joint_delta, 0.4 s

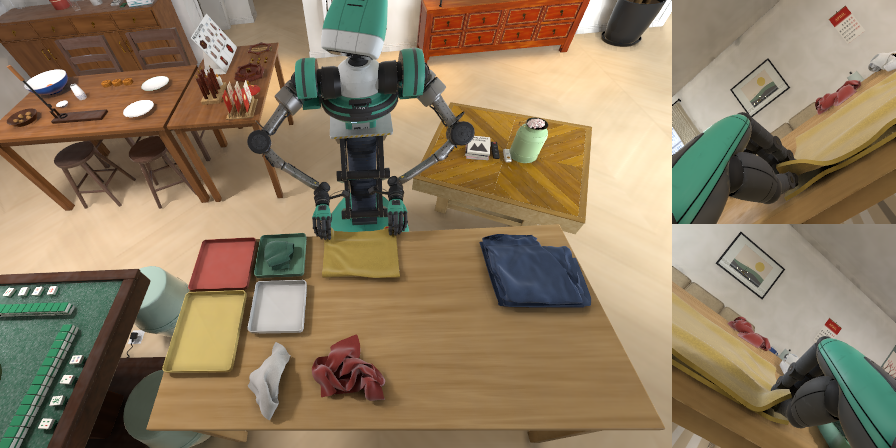R joints 60 48 -114 103 -49 -73 128, 502 -160 25, 74 4 -67, 67 3 74, 0, tips 14 38 125, 20 50 126, 3 47 125, -12 47 121, -27 49 109. L joints 42 43 -92 102 -55 -67 116, 496 104 26, 74 -6 -67, -67 5 -74, 0, tips 15 -36 125, 23 -51 126, 3 -51 126, -12 -47 122, -28 -49 109. Torso joints 288. Base. Camera 1280 -20 1108, -61 -8 -79, -1 100 -9

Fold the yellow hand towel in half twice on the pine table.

R500501501500494497503520t501490500i500514499m501518500r500518500l499517501 L500501501502493497500520t500509499i498485499m501485500r500482500l500484501 B500500500
